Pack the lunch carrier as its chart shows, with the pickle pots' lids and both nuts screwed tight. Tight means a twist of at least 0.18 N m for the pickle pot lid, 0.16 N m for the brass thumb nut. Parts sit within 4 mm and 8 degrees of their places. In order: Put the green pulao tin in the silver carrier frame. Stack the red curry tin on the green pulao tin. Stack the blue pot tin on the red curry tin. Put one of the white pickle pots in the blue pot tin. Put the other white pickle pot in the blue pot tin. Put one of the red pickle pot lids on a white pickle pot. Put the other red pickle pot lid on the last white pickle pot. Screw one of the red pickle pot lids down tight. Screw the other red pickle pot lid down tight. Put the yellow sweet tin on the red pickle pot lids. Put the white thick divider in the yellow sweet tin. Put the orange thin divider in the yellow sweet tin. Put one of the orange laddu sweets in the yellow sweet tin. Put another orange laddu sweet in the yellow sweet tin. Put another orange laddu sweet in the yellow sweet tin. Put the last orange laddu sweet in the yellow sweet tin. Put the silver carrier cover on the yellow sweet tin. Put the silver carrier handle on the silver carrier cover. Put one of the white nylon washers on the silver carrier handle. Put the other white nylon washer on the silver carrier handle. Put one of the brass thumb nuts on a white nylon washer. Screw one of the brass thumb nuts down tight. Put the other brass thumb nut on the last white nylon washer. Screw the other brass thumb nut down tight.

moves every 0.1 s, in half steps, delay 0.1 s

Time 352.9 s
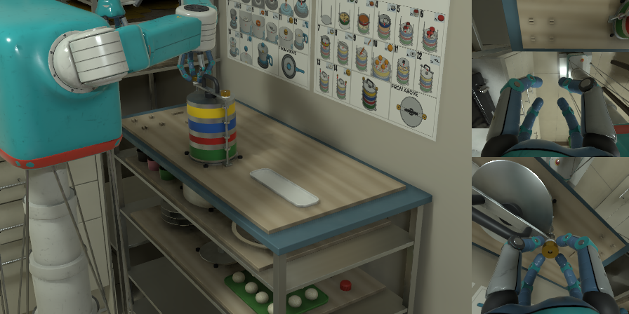C523 R470628703500600500459500591030t500478623i522500623m500521622r478500623e476580631 L409611733500600500597500476038t500526623i526500623m500474623r475500623e338553749

R500468500m500502501
R498476500m500502501r499500501
Rt500499500
hold
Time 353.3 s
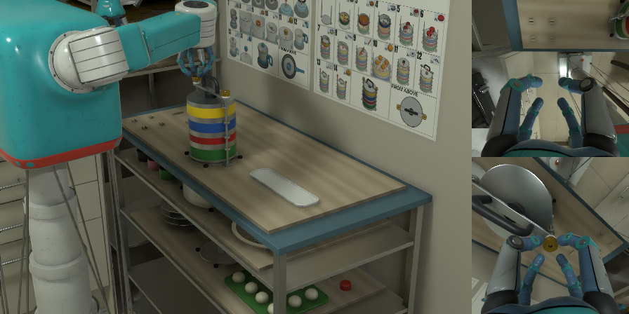C523 R470624703500600500460500592032t500477623i523500623m500523623r477500623e476577631 L409611733500600500597500476038t500526623i526500623m500474623r475500623e338553749

R500496498
R500496498500492500500t500504500i497500500m500496500r505500499
R498496498500450500500t500510500i491500500m500495500r506500499
R498496500500406500500t500507501i496500501r506500500
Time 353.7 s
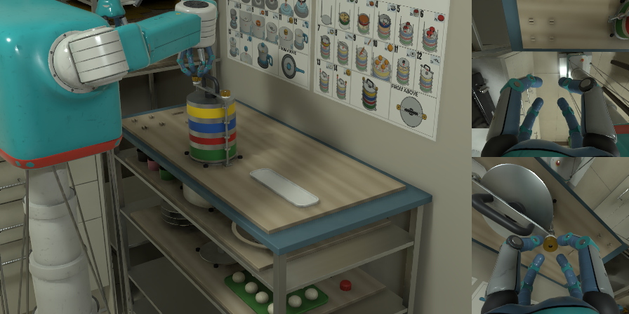C523 R470624703500600500446500584028t500480623i521500623m500521623r479500623e476577631 L409611733500600500597500476038t500526623i526500623m500474623r475500623e338553749

R498496500500386500500t500505500i496500500m500495500r505500500
R498496500500382500500t500503500i496500500m500495500r504500500
R500496498500380500500t500503498i495500498m500496498r504500498
R500496498500382500500t500511495i485500493m500486493r514500493
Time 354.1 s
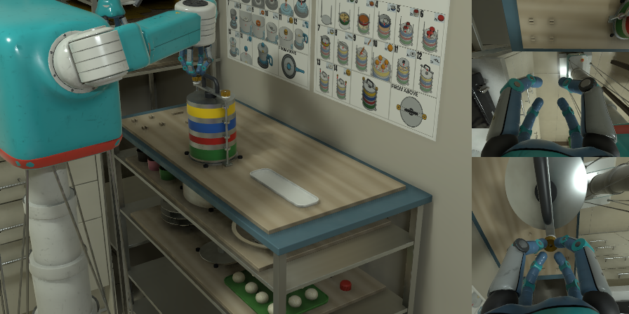C523 R470624703500600500401500511017t500486623i516500623m500516623r484500623e476577631 L409611733500600500597500476038t500526623i526500623m500474623r475500623e338553749

R498496500500382500500t500503499i496500499m500496499r504500499
R498496500500382498500t500507497i490500495m500489495r511500495e498506502
R498496498500380498500t500495503i506500504m500505504r494500504
R498498498500382500500
